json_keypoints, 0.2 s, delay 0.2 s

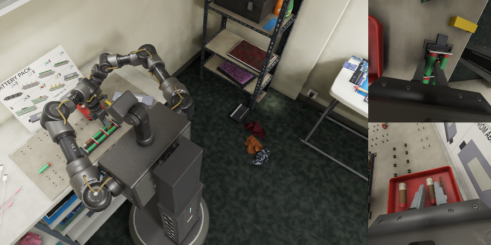R 649 -95 897, 8 71 -70, 99 -11 1, 23. L 451 -65 893, -33 1 -94, -94 3 33, 23. Base. Camera -391 322 2172, 33 -43 -84, -79 -61 0
{"right": {"points": [639.5, -179.5, 981.5, 627.6, -92.3, 897.0, 670.7, -96.9, 897.4]}, "left": {"points": [490.7, -66.9, 1005.9, 430.9, -64.7, 899.7, 471.1, -65.9, 885.6]}, "base": [0.0, 0.0, 0.000]}

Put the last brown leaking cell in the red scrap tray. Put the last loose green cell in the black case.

{"right": {"points": [639.6, -178.8, 982.9, 627.6, -91.7, 898.5, 670.7, -96.3, 898.7]}, "left": {"points": [497.9, -56.4, 1046.3, 431.0, -53.9, 942.6, 485.3, -55.6, 923.5]}, "base": [0.2, 0.0, 0.000]}
